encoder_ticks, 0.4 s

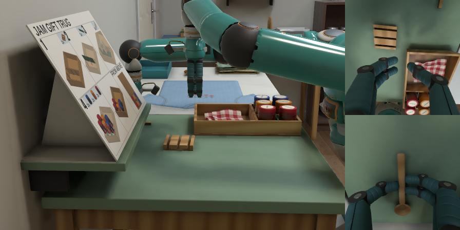R joints 119 34 -71 30 86 -91 -72, 713 -166 -1, 0 0 -100, -6 100 0, 9, tips 0 -14 129, 12 12 130, -12 11 130. L joints 132 31 -67 75 -81 103 -15, 519 -58 140, 0 0 -100, -1 -100 0, 18, tips 0 18 146, 12 -17 146, -12 -17 146. Torso joints 307. Base. Camera 505 1112 427, 6 -95 -29, -100 -6 -1
3398,2435,1241,2392,3029,1009,1234,9,0,-14,129,12,12,130,-12,11,130,3553,2398,1285,2900,1126,3222,1875,18,0,18,146,12,-17,146,-12,-17,146,307,0,0,2048

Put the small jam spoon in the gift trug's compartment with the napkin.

3406,2439,1244,2396,3028,998,1237,6,0,-13,128,12,11,130,-12,9,129,3553,2399,1285,2900,1126,3222,1875,18,0,19,146,12,-17,146,-12,-17,146,307,0,0,2048
